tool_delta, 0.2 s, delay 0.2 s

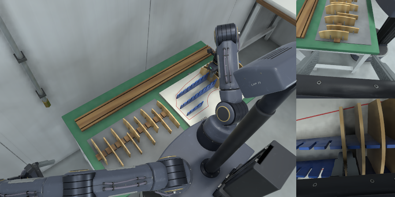R 476 1117 952, 0 100 0, 79 0 61, 5. L -321 980 270, 61 64 46, 61 0 -79, 110. Base. Camera 1191, 5 83 56, 100 -5 0

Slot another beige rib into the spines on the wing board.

R500499508500500500495 L500500500 B500500500
